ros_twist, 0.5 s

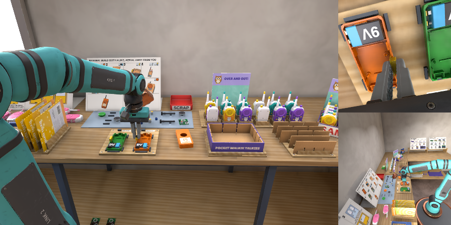R 394 271 37, -1 0 -100, -83 56 0, 8. Base. Camera 97 -479 523, 47 77 -43, 85 -53 -2

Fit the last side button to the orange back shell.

twist: {linear: {x: 0.006, y: 0.001, z: 0.012}, angular: {x: -0.03, y: 0.03, z: -0.02}}
gripper: {position: 0.000}
cmd_vel: {linear: {x: 0.000, y: 0.000}, angular: {z: 0.000}}
